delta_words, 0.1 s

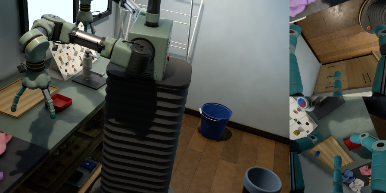R -267 646 1726, 0 100 -1, 4 -1 -100, 61, tips 0 -42 147, 32 18 146, -31 18 146. L -312 649 986, 0 100 0, 15 0 99, 142, tips 0 82 147, 71 -41 147, -71 -41 147. Base. Camera 1786, 6 50 87, 99 -11 0

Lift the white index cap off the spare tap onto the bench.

R right 1 down 12 away 64 tipaway 1 ccw 3 close 5t500503500i500500500m500500500 L right 0 tipaway 0 B500500500
